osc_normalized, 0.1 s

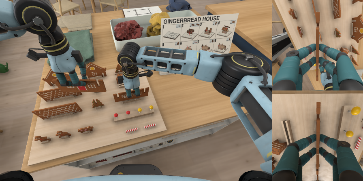R 460 22 82, 0 0 -100, -97 -25 0, 0, tips 19 -7 130, 19 9 130, -19 8 131, -19 -8 129. L 401 201 241, 0 -1 -100, 100 0 0, 0, tips 19 8 130, 19 -8 131, -19 -8 130, -19 8 130. Base. Head 0 55. Camera 127 1 580, 57 0 -82, 0 -100 0

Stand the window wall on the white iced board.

[-0.014, -0.050, 0.094, 0.000, 0.000, -0.012, 1.00, 0.000, 0.000, 0.000, 0.000, 0.000, 0.000, 0.000, 0.000, 0.000, 0.000, 0.000, 0.000, 0.000, 0.000, 0.000, 0.000, 0.000, 0.000, 1.00, 0.000, 0.000, 0.000, 0.000, 0.000, 0.000, 0.000, 0.000, 0.000, 0.000, 0.000, 0.000, 0.000, 0.000, 0.000, 0.000, 0.000]
